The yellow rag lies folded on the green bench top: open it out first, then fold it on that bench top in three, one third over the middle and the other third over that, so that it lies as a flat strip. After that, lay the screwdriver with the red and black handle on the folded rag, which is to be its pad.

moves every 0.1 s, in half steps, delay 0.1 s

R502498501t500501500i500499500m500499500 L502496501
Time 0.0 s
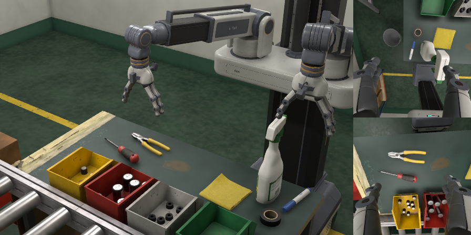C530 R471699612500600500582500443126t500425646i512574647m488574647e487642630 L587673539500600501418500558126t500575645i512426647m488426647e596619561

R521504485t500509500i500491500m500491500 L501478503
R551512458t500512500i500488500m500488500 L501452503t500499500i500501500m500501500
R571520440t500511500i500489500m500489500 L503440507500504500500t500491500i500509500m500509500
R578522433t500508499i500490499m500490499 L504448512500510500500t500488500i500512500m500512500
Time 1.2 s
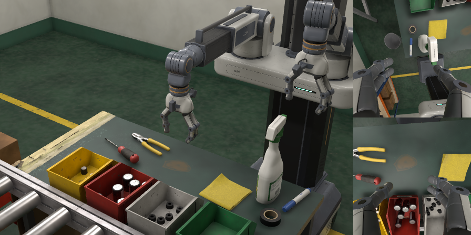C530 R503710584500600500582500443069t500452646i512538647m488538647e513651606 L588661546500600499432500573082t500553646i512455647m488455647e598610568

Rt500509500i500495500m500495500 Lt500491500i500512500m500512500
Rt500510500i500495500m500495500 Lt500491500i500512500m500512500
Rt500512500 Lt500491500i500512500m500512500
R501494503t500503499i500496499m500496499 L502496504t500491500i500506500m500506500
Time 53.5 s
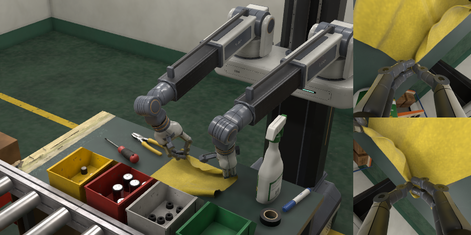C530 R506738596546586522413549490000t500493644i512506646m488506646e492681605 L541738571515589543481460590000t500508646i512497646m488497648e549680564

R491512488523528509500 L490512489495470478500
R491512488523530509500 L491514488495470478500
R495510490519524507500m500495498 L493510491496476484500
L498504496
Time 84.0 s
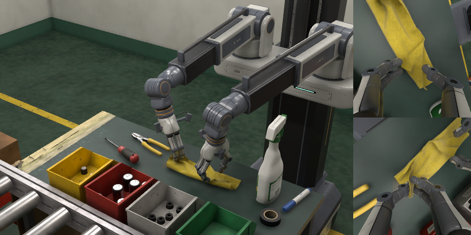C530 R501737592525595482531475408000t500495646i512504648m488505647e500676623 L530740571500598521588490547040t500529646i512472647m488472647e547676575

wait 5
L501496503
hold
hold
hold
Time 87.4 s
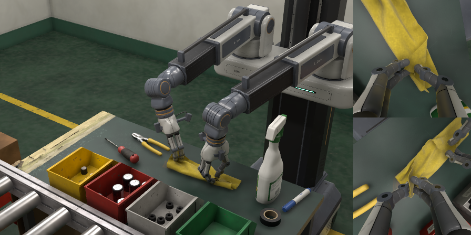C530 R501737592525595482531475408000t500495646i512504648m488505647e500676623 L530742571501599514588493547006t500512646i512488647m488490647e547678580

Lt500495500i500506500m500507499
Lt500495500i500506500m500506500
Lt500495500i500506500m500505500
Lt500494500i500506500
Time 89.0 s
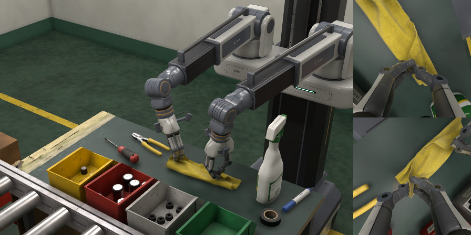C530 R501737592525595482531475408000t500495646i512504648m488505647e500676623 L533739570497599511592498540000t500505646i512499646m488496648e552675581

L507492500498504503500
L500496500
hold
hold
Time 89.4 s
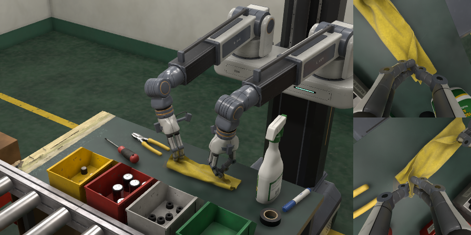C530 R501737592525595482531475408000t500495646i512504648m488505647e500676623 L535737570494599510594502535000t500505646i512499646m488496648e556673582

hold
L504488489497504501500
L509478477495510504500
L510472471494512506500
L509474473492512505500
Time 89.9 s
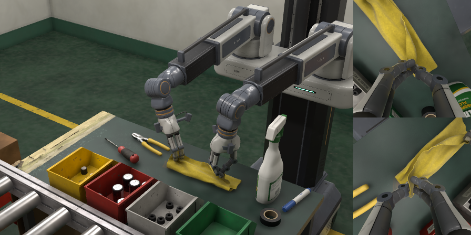C530 R501737592525595482531475408000t500495646i512504648m488505647e500676623 L536734567493599508595504531000t500505646i512499646m488496648e557671580

L506482483
hold
hold
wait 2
R493498489 L495502490
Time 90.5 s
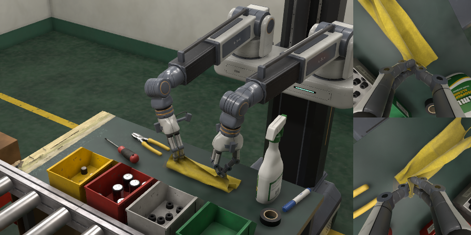C530 R501737592525595482531475408000t500495646i512504648m488505647e500676623 L536732563492600506596506527000t500505646i512499646m488496648e558669578

R484498476 L488506481
R479498469502502501500 L485510475
R481500470502506501500 L486512477500498500500
R483504471505514503500 L488516481500494500500
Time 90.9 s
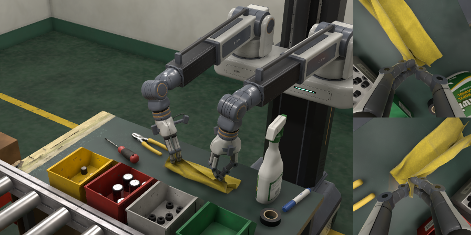C530 R498737588525595483531475408000t500495646i512504648m488505647e497676619 L534733560492600506596506527000t500505646i512499646m488496648e556670575

R485508475510522506500 L489518484500492500500
R487508476514526508500 L491520488500490500500
R489508479512526507500 L493518489500490500500
R493504489507518504500
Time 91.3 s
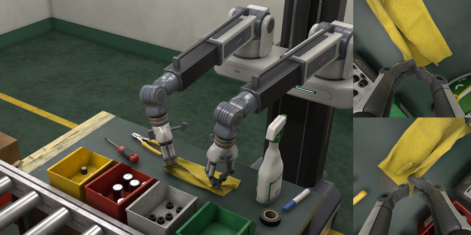C530 R494739582520597486519482403000t500495646i512504648m488505647e496677612 L532737556492600506595506532000t500505646i512499646m488496648e553674571

hold
L501498503
R502498501
L502498501500498500500
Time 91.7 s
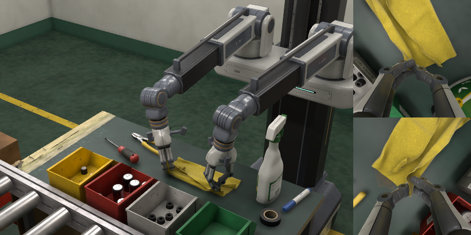C530 R493740581517598488511486402000t500495646i512504648m488505647e496677609 L531739555492600505594506534000t500505646i512499646m488496648e553675571

hold
hold
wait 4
R508492510491506507500 L507492511492508505500
R515488521483514513500 L513488522485514510500
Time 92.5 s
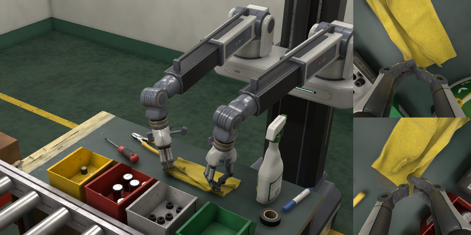C530 R493740581517598488511485402000t500495646i512504648m488505647e496677609 L531739555492600505594506535000t500505646i512499646m488496648e553675571

R521486527478518517500 L518484527481518512500
R520490526475518518500 L520488526481518512500
R521494524475516518500 L520492526479518511500
R520498526475514515500 L520496529478520510500
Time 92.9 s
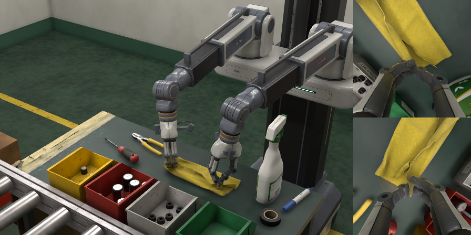C530 R496738584505596473503472404000t500495646i512504648m488505647e507676622 L534737560485599495596516523000t500505646i512499646m488496648e560674581

R520500526475514515500 L520500529478520510500
R520502526473514514500 L520502529478520510500
R521504524473514514500 L518506527479520508500
R519510523473512514500 L516510524477522507500
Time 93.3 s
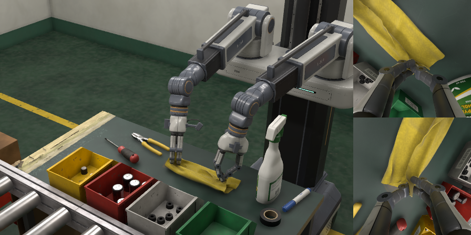C530 R500738589491589456497455411000t500495646i512504648m488504647e518679637 L538737565476596483597525506000t500505646i512499646m488496648e569675593

R515512521472512516500 L515516521475522506500
R512512519475510515500 L514516520477520507500
R509506512483506509500 L509510512485512505500
hold
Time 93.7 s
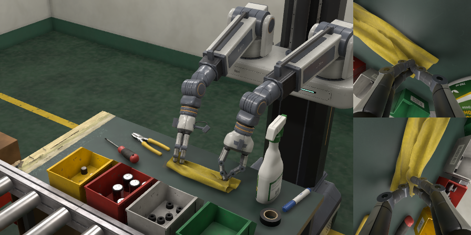C530 R502741593479578441495439421000t500495646i512504648m488504647e528686650 L541740569468590472595529487000t500505646i512499646m488497648e577680604

L500498500
hold
hold
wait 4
R501496503507498500500 L502498501509490496500
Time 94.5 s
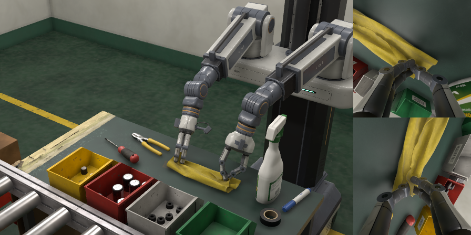C530 R503741593477576439495436423000t500495646i512504648m488504647e529687651 L541741569467589470594530484000t500505646i512499646m488497648e578681605

R500496504515494498500t500507496i500494496m500496498 L500498500520482491500t500495497i500502498m500505497
R500498504521492496500t500497498i500503498m500504499 L500500500524478487500t500505499i500493500m500496498
R500498504521492496500t500490499i500510498m500510500 L500500500525478485500t500512500i500486500m500488499
R501498505521492496500t500489500i500511499m500511500 L503500499527478486500t500513500i500486500m500487499
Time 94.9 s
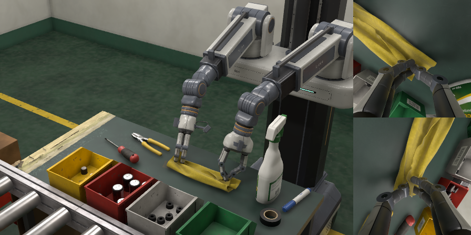C530 R503741594480581445497444418000t500494646i512505648m488505646e527685648 L541741569474594477597526497000t500505645i512497646m488496647e574679601

R500498507523490497500t500490500m500509500 L504500500524478487500t500511501m500488500
R499498513524490496500t500496500m500504500 L514500504521482489500t500505500m500494500
R496498523525490494500 L527500509515486490500t500501500m500498500
R494498529523490493500 L535500512511488490500
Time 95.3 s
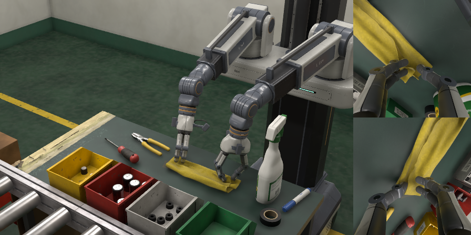C530 R503741596486589458502457410015t500483645i512515647m488515646e524682643 L542742570486599491598515515018t500518646i512484646m488483646e568677594

R496498530523490493500 L537498513507492492500
R496498530522492495500 L537498513507494492500
R494496529522492495500i500499500 L538496511506494494500
R496484526518492494500 L530484509506494494500
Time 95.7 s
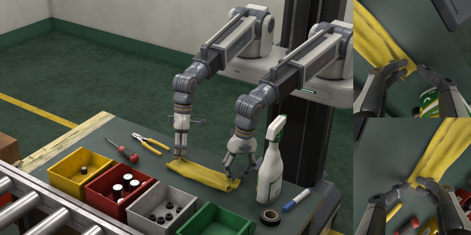C530 R502741602492596472507472404015t500483645i512516647m488515646e520679640 L550742572492600496597509522018t500518645i512483646m488483646e572677593

R497466517515494495500t500496500i500504500m500505500 L519468507505496496500t500504500i500496500m500496500
R498452496513494494500t500494500i500506500m500506500 L495452497504500498500
R498446473514492492500 L474446485503506499500t500504500
R496450449518488490500 L452448471504512500500
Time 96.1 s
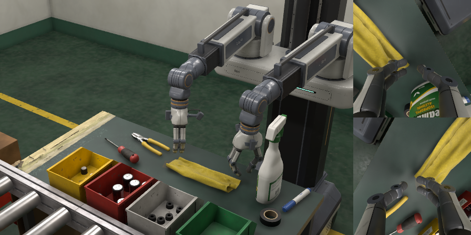C530 R501736605497598483510483402020t500481645i512518647m488518646e516673637 L553736573495600499597505525023t500520645i512481646m488481646e573672592

R496460437522486487500 L443454466506514501500
R498476452516490489500 L461472476
L485488491
hold
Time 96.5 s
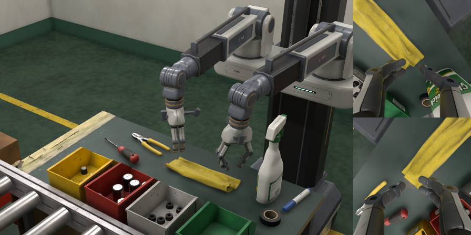C530 R500728595506600496518495402026t500478645i512521647m488521646e510666619 L544728567495600503598505518026t500522645i512479646m488479646e564666584

hold
hold
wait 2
L502500501
hold
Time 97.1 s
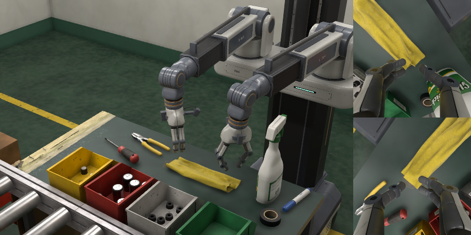C530 R501728595506600496518495402027t500478645i512521647m488521646e510666619 L544728567494600503598505518026t500522645i512479646m488479646e564666584

hold
hold
R478490510501516503500t500492500i500509500m500509500 L512482514
R455484517502530504500 L521470527
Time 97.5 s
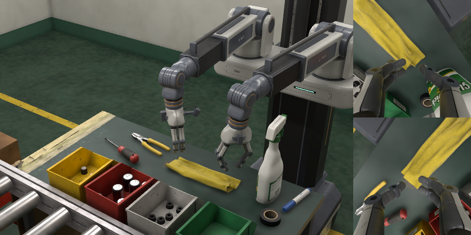C530 R500728595506600496517495402027t500477645i512521647m488521647e510666619 L544728567494600503598505518026t500522645i512479646m488479646e564666584

R443480522503538502500t500493500m500507500 L526462534
R443480522503538502500i500503500 L526464534
R443480522505538503500 L527464533
R443480522505538503500 L527464533
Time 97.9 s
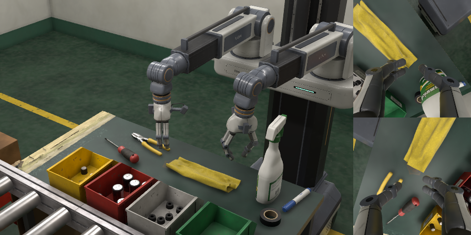C530 R488725599503600497491497400043t500470645i512530647m488529647e502664621 L549721574494600503598505518026t500522645i512479646m488479646e569661590

R443484522502538504500 L526466530
R444488523502536504500 L526466530
R447492522503536502500 L526468530
R446498519503538502500 L529472529503500499500
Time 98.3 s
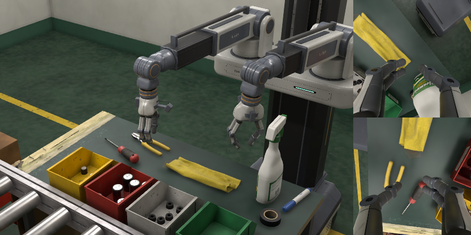C530 R476722603501600499465499406043t500469645i512530647m488529647e493661623 L554714580494600503598505518026t500522645i512479646m488479646e574655596

R448506520502538501500 L528474526
R448512520499538502500 L529476525
R450514521499538502500 L529478525
R451514519500538500500 L529480525
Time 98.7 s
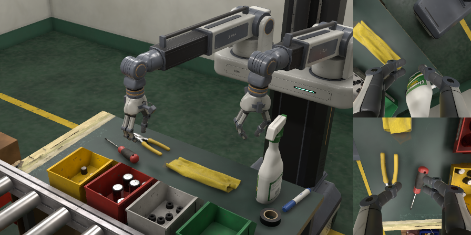C530 R465724607500600500441500420043t500469645i512530647m488529647e483663625 L560709585494600504598505518026t500522645i512479646m488479646e579651601

R451516519500536500500 L529480525
R452514518500534500500 L528480524
R471508513499522502500 L518486516
R490500505
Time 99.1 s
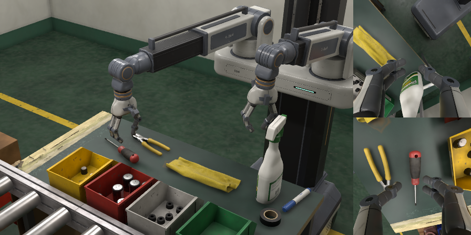C530 R455728610501600500422500437043t500469645i512530647m488529647e474666628 L565706590494600504598505518026t500522645i512479646m488479646e585649606

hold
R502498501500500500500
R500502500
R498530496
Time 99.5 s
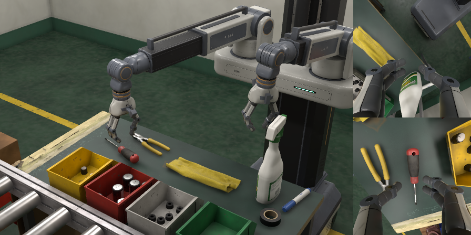C530 R455728611500600499421500438043t500469645i512530647m488529647e473666629 L566706590494600504598505518026t500522645i512479646m488479646e586648606

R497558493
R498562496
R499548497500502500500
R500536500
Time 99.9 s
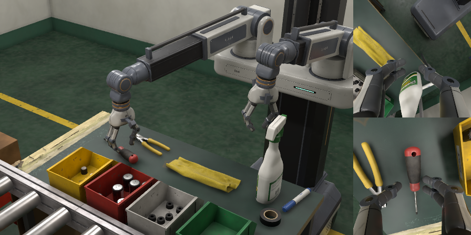C530 R454739610500600500421500438043t500469645i512530647m488529647e472674628 L566706590494600504598505518026t500522645i512479646m488479646e586648606

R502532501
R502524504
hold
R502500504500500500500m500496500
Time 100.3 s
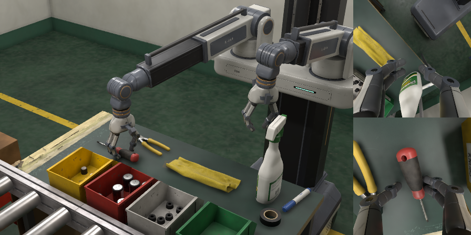C530 R454744609500600500421500439044t500469645i512530647m488532647e471680627 L566706590494600504598505518026t500522645i512479646m488479646e586648606

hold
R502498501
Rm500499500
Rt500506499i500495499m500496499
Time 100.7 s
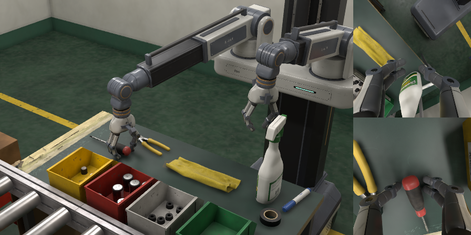C530 R454744610500600499421500439044t500469645i512530647m488530647e472680627 L566706590494600504598505518026t500522645i512479646m488479646e585648606

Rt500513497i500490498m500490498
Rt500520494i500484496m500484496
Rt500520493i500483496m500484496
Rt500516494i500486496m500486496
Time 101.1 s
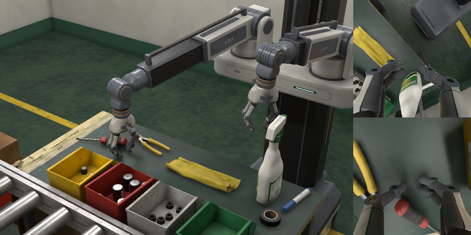C530 R454744610500600500421500439018t500484642i512519644m488519644e472680627 L566706590494600504598505518026t500522645i512479646m488479646e586648606

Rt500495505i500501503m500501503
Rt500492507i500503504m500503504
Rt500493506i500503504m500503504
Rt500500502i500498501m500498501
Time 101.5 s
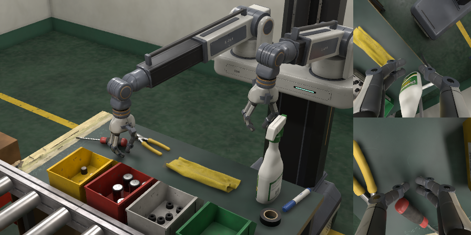C530 R454744610500600500421500439013t500485644i512515646m488515646e471680627 L566706590494600504598505518026t500522645i512479646m488479646e586648606

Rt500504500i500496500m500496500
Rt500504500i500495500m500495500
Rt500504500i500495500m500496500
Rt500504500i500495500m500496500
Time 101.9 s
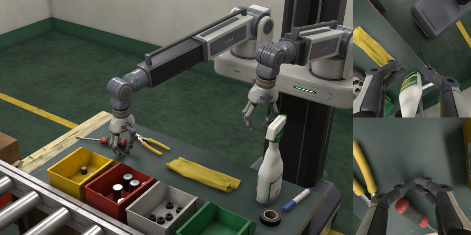C530 R454744610500600500421500439006t500488645i512511647m488512646e471680627 L566706590494600504598505518026t500522645i512479646m488479646e586648606

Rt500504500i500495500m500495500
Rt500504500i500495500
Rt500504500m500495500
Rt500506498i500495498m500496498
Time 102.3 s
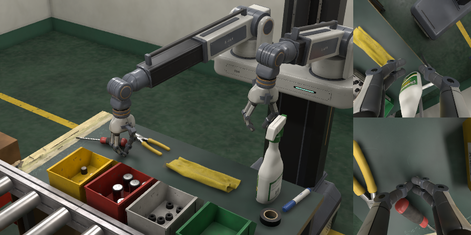C530 R454744610500600500421500439000t500493645i512506647m488507646e471680627 L566706590494600504598505518026t500522645i512479646m488479646e586648606

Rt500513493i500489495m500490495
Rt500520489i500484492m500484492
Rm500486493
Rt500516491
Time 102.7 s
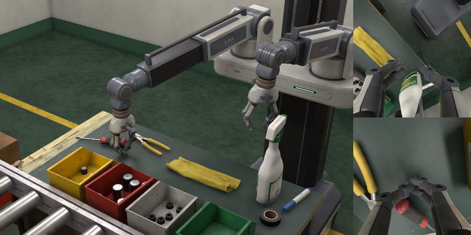C530 R454744610500600500421500439000t500498643i512502645m488503645e471680627 L566706590494600504598505518026t500522645i512479646m488479646e586648606

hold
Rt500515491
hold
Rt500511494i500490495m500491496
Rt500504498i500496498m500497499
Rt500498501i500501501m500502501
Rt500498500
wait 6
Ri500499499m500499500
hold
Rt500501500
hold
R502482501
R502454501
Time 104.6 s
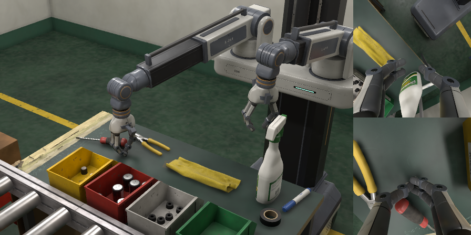C530 R454744610500600500421500439000t500495644i512504646m488504646e471680627 L566706590494600504598505518026t500522645i512479646m488479646e586648606

R495432509t500499500i500501500m500501500
R481428519t500490501i500510501m500510501
R469438533500496500500t500480502i500520501m500520501
R459452541500490500500t500476501i500524500m500522500
